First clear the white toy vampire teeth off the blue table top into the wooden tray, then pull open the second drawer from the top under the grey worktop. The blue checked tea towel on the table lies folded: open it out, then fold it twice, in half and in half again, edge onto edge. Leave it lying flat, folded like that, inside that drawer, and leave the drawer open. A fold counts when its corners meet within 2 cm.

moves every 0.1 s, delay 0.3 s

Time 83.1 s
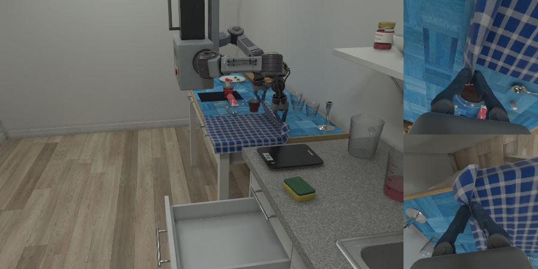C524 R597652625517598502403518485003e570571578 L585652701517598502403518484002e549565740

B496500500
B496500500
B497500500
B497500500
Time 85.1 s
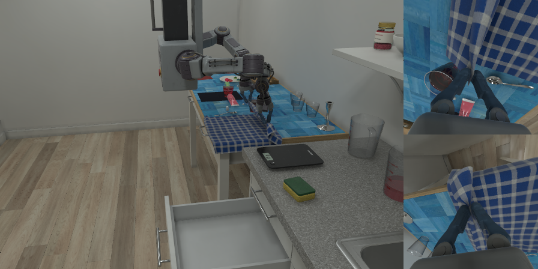C524 R572652622517598503403517484003e545571574 L560652698517598502403517484002e524565736

B468500501
B484500501
hold
hold
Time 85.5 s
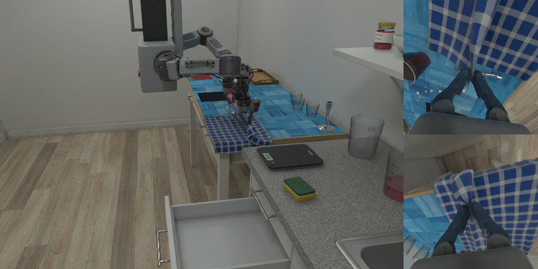C524 R552652619517598503403517484003e526571571 L539652695517598502403517483002e504565733

hold
hold
hold
hold
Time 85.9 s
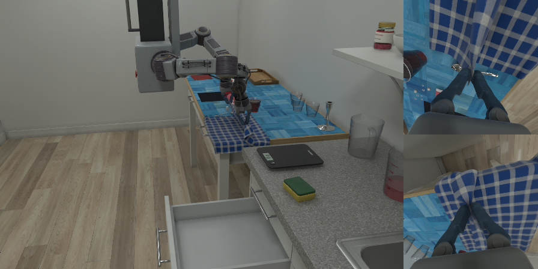C524 R552651619517598503403518484003e526571571 L539651695517598502403518483002e503565733

hold
hold
hold
hold
hold
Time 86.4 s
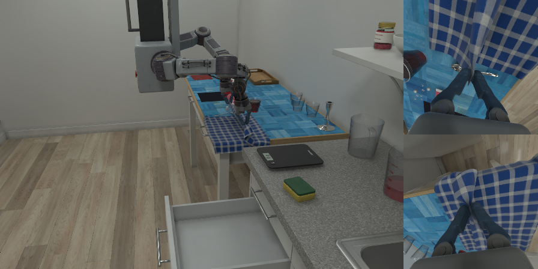C524 R552652619517598503403518484003e526571571 L539652695517598502403518483002e503565733

R498501500 L498501500
R490504498 L491504498
R480509497500500499500 L481509497500500499500
R469514495 L471514495
R462517494501501498500 L463518494501501499500
R458519493 L460519494501501499500
R457520493 L459520493
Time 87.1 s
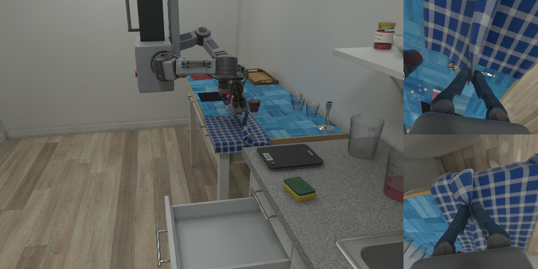C524 R547654618518598503403518484003e525573570 L534654694518598503403518483002e503566734

R459519494 L462519494e503516498
R463519495 L466519495
R469519495500500502500 L471519496500501502500
R474519496499500504500 L475519496499501504500
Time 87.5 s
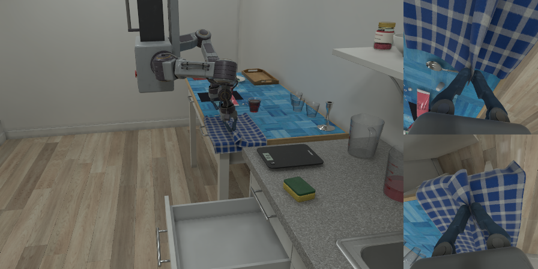C524 R533660616520598503403520485003e524576567 L521660692519598503403520484002e504570734

R479518497499500505500 L479518497499500505500
R483517497499500505510e499514501 L482516498499500505510
R488512498499500507500e499510500 L487512499499500507500
R493507499499500509524e499506500 L492507499499500509524
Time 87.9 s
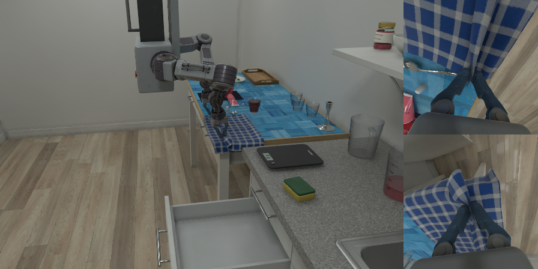C524 R524666614517599503403517485003e524581567 L513667691516599503403517485002e505575733

R496503500499500511500 L496503499498500511500
R498501499499500511500 L498502499498500511500
R498501492499500509500 L498501499499500509500
R498500484 L496501499
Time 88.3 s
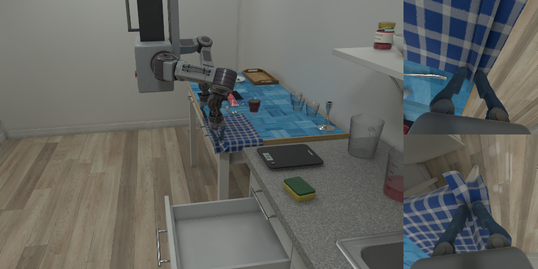C524 R521670614508600501402508484018e524583567 L509670690507600501402508484021e505577733

R493501477 L490500499
R486502475 L483500498
R478505478 L475500497e500506502
R473507482 L470500496
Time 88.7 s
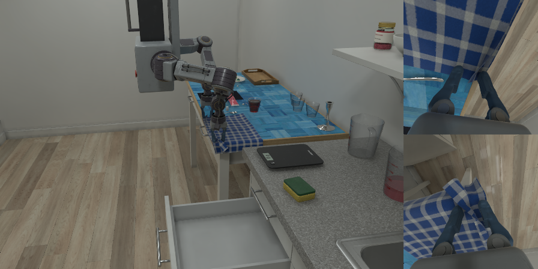C524 R520670610500600500401500484027e522583564 L508670690500600500401500484026e505577733

R469508486 L468499495
R470505490500500500503 L469497496500500500503
R479488494 L479487497
R492470500500500500504 L491477498500499500504
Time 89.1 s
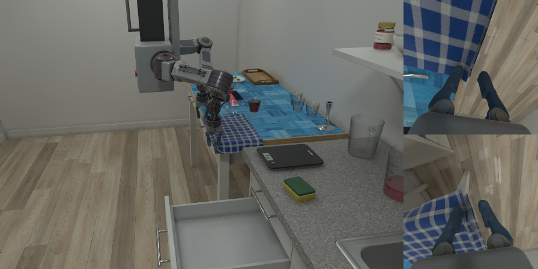C524 R512672603500600500401500484027e518584557 L499670689500600500401500484026e505579732

R511466511500496500500e507478506 L506475498500496500500
R526473523499492500500e516482521 L516481497500492500500
R538485535499488500500e522490533 L523490496500488500500
R545493542500486500500e523493541 L527496495500486500500
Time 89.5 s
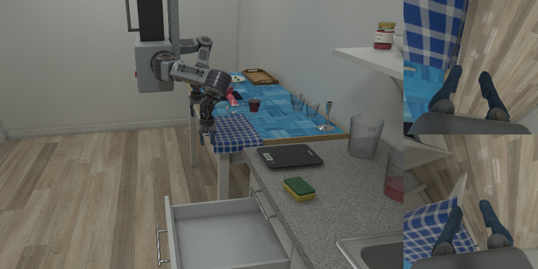C524 R508665602500600501401500483031e518580556 L494664687500600500401500483030e505575732

R549498546500484500500e522496546 L529499494500485500500
R550500547500484500500 L530501493500484500500
R550501548500484500500 L530501493500483500500
R550501548501484500500 L530502493500483500500
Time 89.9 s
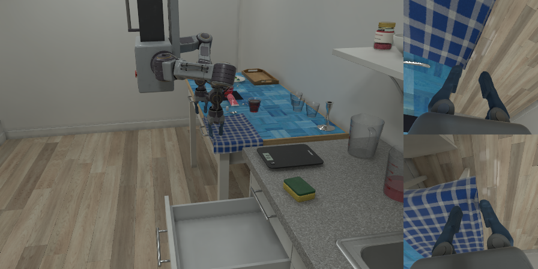C524 R521662615500600500405500469031e524577568 L503662686500600500405500469030e505573731

R550501548501483499500 L530501493499484500500
R549501546501484499500 L529501494499484500500
R543501540501486499500 L525501495499486499500
R534501532501489499500 L520501496500489499500
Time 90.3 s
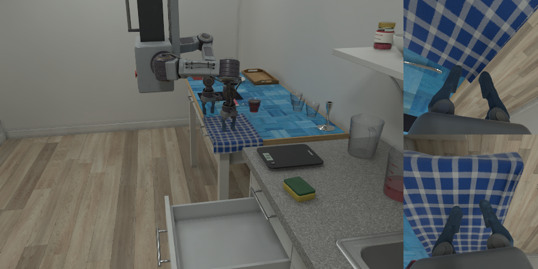C524 R537662631499600500412499452031e529577585 L512662684499600500413500451030e507573728

R521500520500493499500 L512501497
R511500510500496499500 L506500498500497500500
L502500499
hold
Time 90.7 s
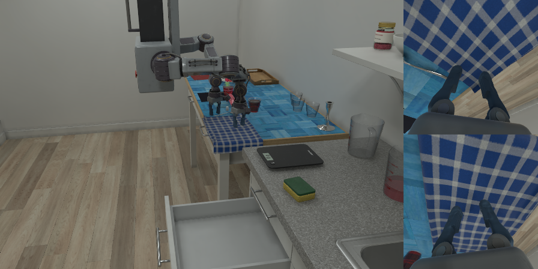C524 R549663642499600500420500441031e530577599 L520663683500600500420500440030e507574726

hold
hold
hold
hold
L500500501
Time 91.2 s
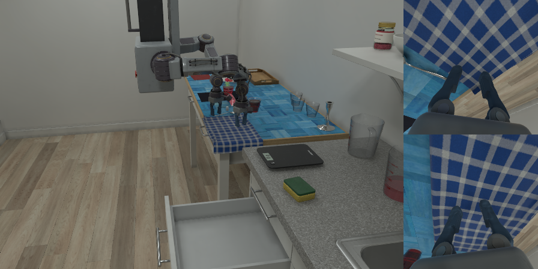C524 R550663643500600500421500439031e529577600 L520663682500600500420500439030e508574726

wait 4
R500496500e500498499 L500496500e500500501
R500490500e500492499 L500490500e500493501
R500482500e501483499 L501482500e500484501
R500474500e500476498 L500474500e500476501
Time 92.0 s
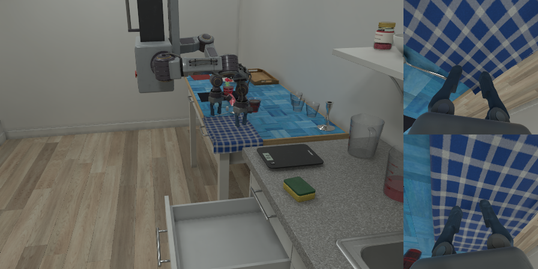C524 R550662643500600500421500439031e529577600 L520662683500600500420500439030e507574726

R500469500e500472498 L500469500e500471501
R500468500e500470499 L500468500e500470501
R500469500e500470499 L500469500e500470500
R500473500e500472500 L500473500e500473500
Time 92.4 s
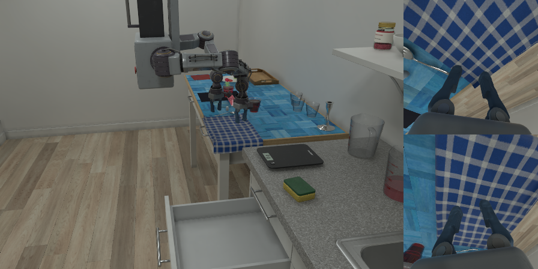C524 R550655643500600500421500439031e529570600 L520655683500600500420500439030e507567727

R500477500e500476500 L500477500e501476499
R500476500e500475500 L500476500e501475499
R500474500e500473500 L500473500e501473499
R500471500e500471500 L500471500e500472500
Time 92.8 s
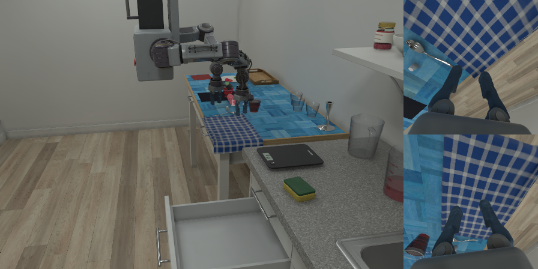C524 R550645643500600500420500439031e530561600 L520646683500600500420500439030e507558727

R500471500e500471500 L500471500e500472500
R500472500e500472500 L500472500e500472500
R500475500e500474500 L500476500e501474499
R500482500e500479501 L500482500e501480499
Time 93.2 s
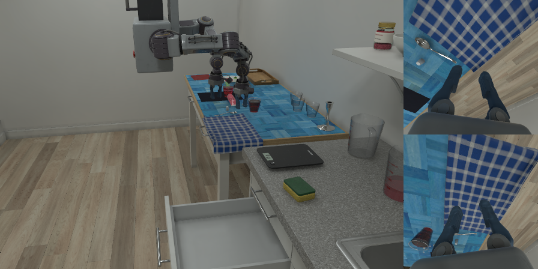C524 R550636643500600500421500439031e529552600 L520636683500600500420500439030e507549727

hold
hold
hold
hold
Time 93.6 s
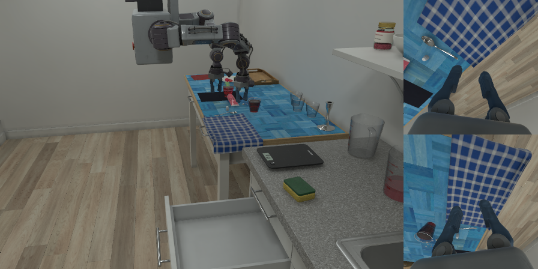C524 R550630643500600500420500439031e529545600 L520630683500600500420500439030e507542727

hold
R500499500 B501499503
B502496509
B503491518
B504487528
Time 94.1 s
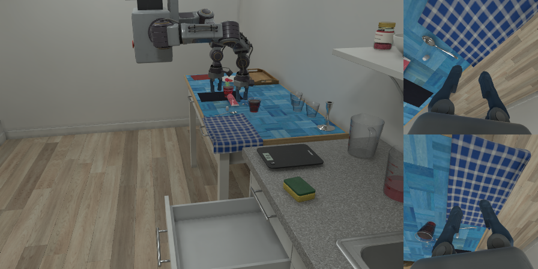C524 R550630643500600500421500439031e530544600 L520630683500600500421500439030e507542727

B505483538
B506479546
B508475553
B510472559
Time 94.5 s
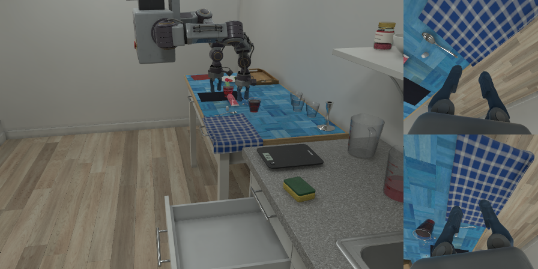C524 R553630647500600500426500433031e536544602 L520630684500600500426500433030e503542727

B511470566
B511468571
B512466575
B513464578
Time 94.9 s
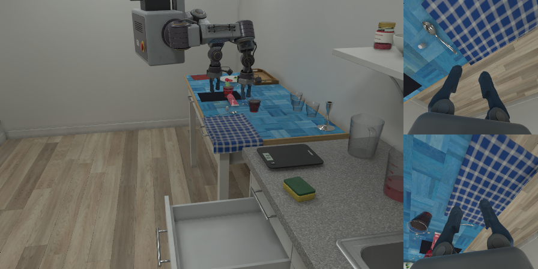C524 R558630655500600500439500421031e549544608 L518630685500600500439500421030e495542725

B513463580
B513463581
B513464581
B513464580
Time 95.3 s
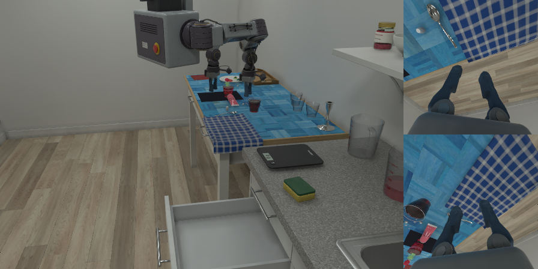C524 R561630667500600500459500409031e563544619 L516630687500600500459500409030e484542720

B513465577
B512467573
B511469568
B510471563
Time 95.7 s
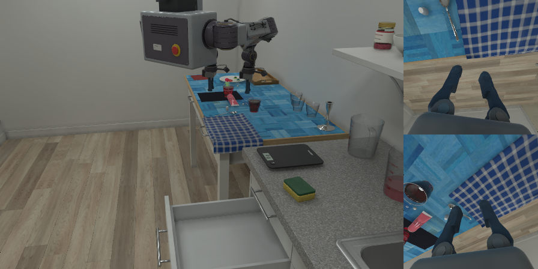C524 R562630680500600500482500402031e575544634 L513630689500600500482500402030e474542713

B509474556
B507478549
B506481541
B505485533
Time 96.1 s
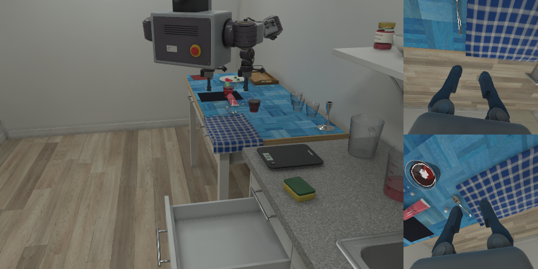C524 R560630690500600500501500400031e582544648 L511630690500600500501500400030e467542706

B503489524
B502494514
hold
hold
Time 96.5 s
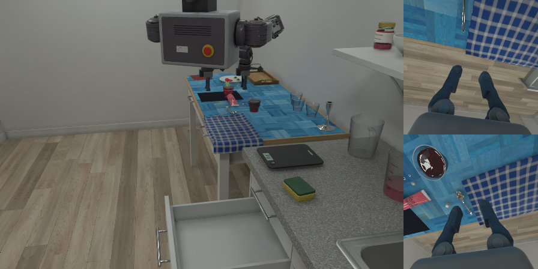C524 R558629696500600500512500401031e585544656 L509630690500600500512500401030e464542701

hold
hold
hold
R500513500 L499513500
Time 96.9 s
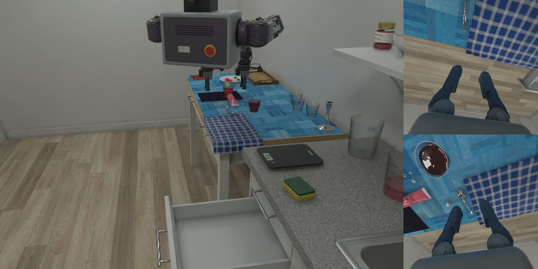C524 R558630696500600500513500401031e585544657 L509630690500600500512500401030e464542701

R500527501499499500500 L498527499499499500500
R499544501 L496544499
R499555502499499500500 L495555499499499500500
R499562502499499500500 L495562499499499499500
R499564502499498500500 L494564498499498499500e504545492
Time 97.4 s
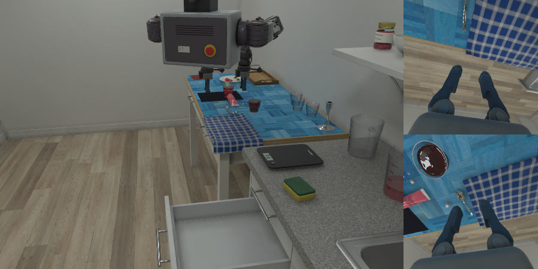C524 R558635696500600499513499401031e583549657 L509635690500600499513499401030e465546701

R500562502499498499500 L494561498e504544490
R500557502 L495555499e504540488
R500543501500499499500 L496543499500499499500
R499530502 L498530500
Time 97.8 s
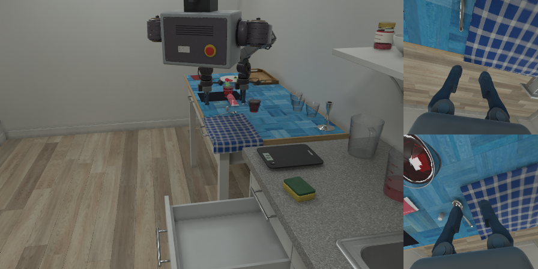C524 R558655697500600497514497401031e572563658 L507655689500600497515497401030e468560699

R499520502 L499520500
R499514502 L500514501
R499508502 L500509500500500500500
hold
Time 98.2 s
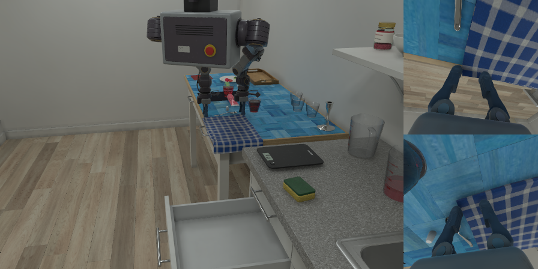C524 R558669697501600496515496401031e560575655 L506668689500600497516497401030e469568695

hold
R500502499500500500490 L500501500500500500490
R500502498500500500490 L500501499500500500490
R500503497499500500490e505498502 L500501498500500500490
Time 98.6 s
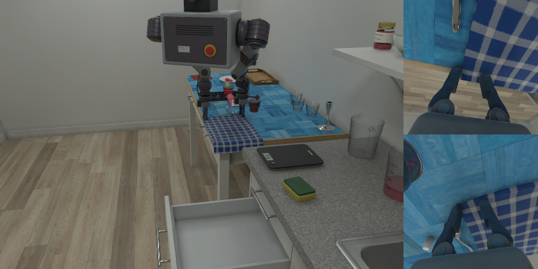C524 R558671698501600496515496401030e556578653 L506671689500600497516497401030e470570695

R501502494499500500490e507497502 L500501496499500500490
R501502492498500500490e507497502 L500501494499500500490
R501502491498500500500 L501501493498500500500
R501502492498500500495 L501501493498500500493
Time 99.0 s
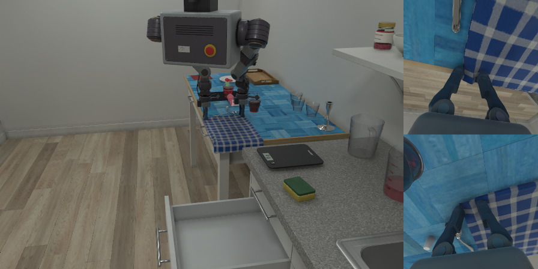C524 R558671698501600497515497401019e558577654 L506671689500600496516496401020e470570695

R501502492498500500495 L501501494499500500495
R501502492 L501501493
R501502493 L500501494
R500502493 L500501495
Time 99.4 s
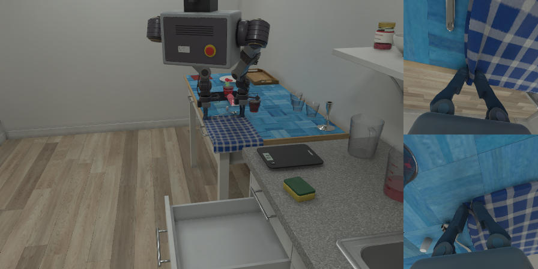C524 R558671696501600495515495401004e560576654 L506672687500600495516495401006e470570694

hold
R500500496 L500499498500500500490
R500492499502500500500 L499490501502500500500
R500481502505500501500 L499479504505500500500
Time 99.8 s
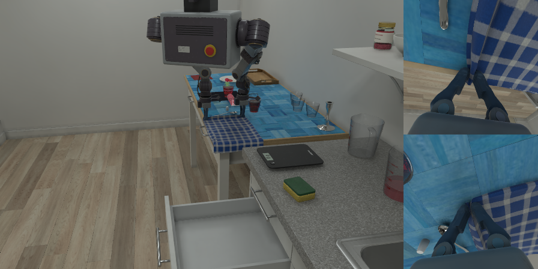C524 R558671694501600495515495401003e562575655 L506672686501600495516495401005e470571694

R500465508508500501500 L499465509509500501500
R499454512511500502500 L499456512511500502500
R498455512511500502500 L498457511511500502500
R498462510509500502500 L499465509509500502500e499478506
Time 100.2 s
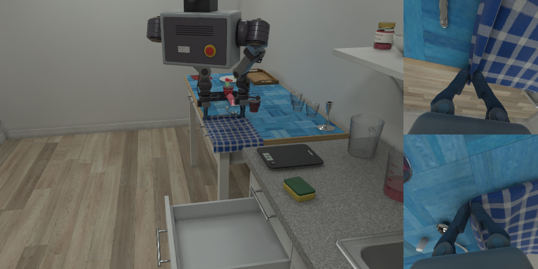C524 R558668694501600498515497401003e570570656 L506668686500600498516498401003e469566696

R498476506 L499478506
hold
hold
hold
